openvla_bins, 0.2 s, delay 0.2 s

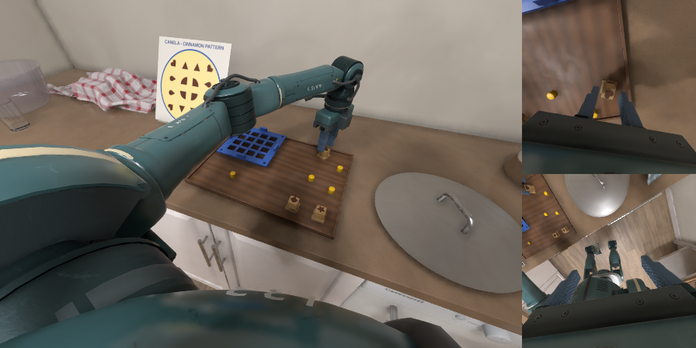R 288 -60 39, 0 72 70, 80 42 -43, 110. L 200 -90 634, 0 72 70, 76 -45 46, 36. Base. Head 37 44. Camera 1346, 0 -72 -70

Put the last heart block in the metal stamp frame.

128 128 128 128 128 128 255 128 131 131 128 128 128 83 128 128 128 128 128
